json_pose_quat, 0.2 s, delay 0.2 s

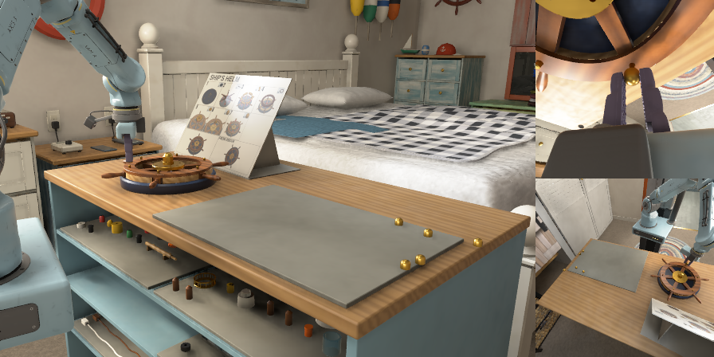R 423 427 78, 0 -1 -100, -32 -95 1, 15. Base. Camera 95 -767 332, 51 82 -25, 85 -53 1
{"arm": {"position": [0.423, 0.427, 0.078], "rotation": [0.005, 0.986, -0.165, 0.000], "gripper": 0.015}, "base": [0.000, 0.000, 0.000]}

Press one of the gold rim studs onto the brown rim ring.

{"arm": {"position": [0.422, 0.426, 0.070], "gripper": 0.000}}
